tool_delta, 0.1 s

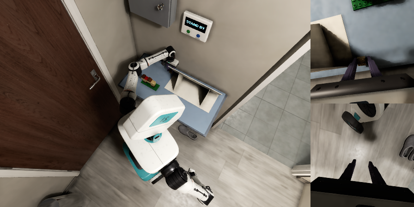R 258 1688 -13, 0 100 0, 42 0 91, 50. L 110 1237 848, 7 100 1, -80 6 59, 40. Base. Camera 2128, -2 92 40, 100 2 0

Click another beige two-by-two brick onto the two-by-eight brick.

R500500500 L499503499496499500500 B500500500
